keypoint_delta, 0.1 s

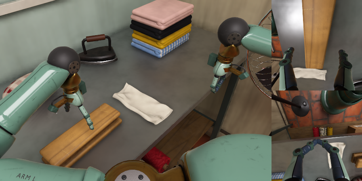R 222 405 476, 0 100 0, -73 0 -69, 0, tips 0 -3 96, 0 4 97. L -154 432 397, 0 100 0, -77 0 64, 83, tips 0 50 97, 0 -49 97. Camera 531, -1 65 76, 100 1 0

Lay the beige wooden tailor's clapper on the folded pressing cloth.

R499501500501499500501499500t500504498i500493497 L500501500t500499500i500500500
